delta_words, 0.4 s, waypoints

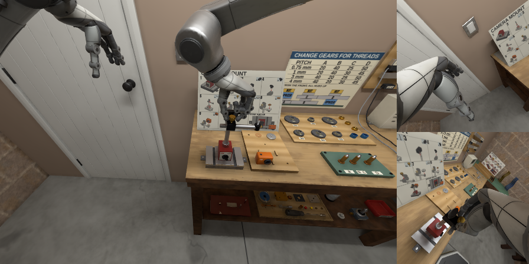R 104 254 382, 0 100 0, 99 0 17, 16, tips 16 34 134, 25 66 135, 7 67 135, -11 43 71. L -262 131 460, 0 100 0, -5 0 -100, 104, tips 9 10 133, 25 -112 135, 7 -113 135, -11 -113 131. Base. Camera 485, 0 64 77, 100 0 0

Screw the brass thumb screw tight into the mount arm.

R down 1 away 1 cw 26 close 16t502523492i499491497m500492496r500500497 L left 1 down 1 away 1 tipaway 0 B500500500
